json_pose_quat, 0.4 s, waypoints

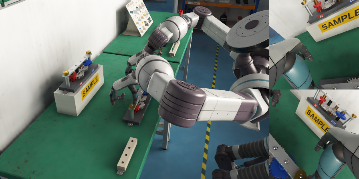R 719 -28 114, 1 0 -100, 92 40 0, 55, tips 18 5 153, 21 107 154, 9 54 93. L 696 226 113, 0 0 -100, -92 -40 0, 60, tips 24 -1 153, 21 -107 154, 9 -54 93. Base. Camera 265 1194 877, 30 -78 -55, -93 -36 0
{"right": {"position": [0.719, -0.028, 0.114], "rotation": [0.003, 0.547, 0.837, 0.001], "gripper": 0.055, "thumb": [0.018, 0.005, 0.153], "index": [0.021, 0.107, 0.154], "middle": [0.009, 0.054, 0.093]}, "left": {"position": [0.696, 0.226, 0.113], "rotation": [0.002, -0.835, 0.550, 0.001], "gripper": 0.060, "thumb": [0.024, -0.001, 0.153], "index": [0.021, -0.107, 0.154], "middle": [0.009, -0.054, 0.093]}, "base": [0.000, 0.000, 0.000]}

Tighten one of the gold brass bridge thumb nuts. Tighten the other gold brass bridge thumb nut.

{"right": {"position": [0.700, -0.026, 0.113], "rotation": [0.002, 0.548, 0.837, 0.000], "gripper": 0.057, "thumb": [0.024, 0.006, 0.154], "middle": [0.009, 0.055, 0.093]}, "left": {"position": [0.681, 0.231, 0.113], "rotation": [0.001, -0.834, 0.551, 0.002], "gripper": 0.053, "thumb": [0.021, -0.009, 0.154], "index": [0.022, -0.107, 0.154], "middle": [0.009, -0.054, 0.092]}}
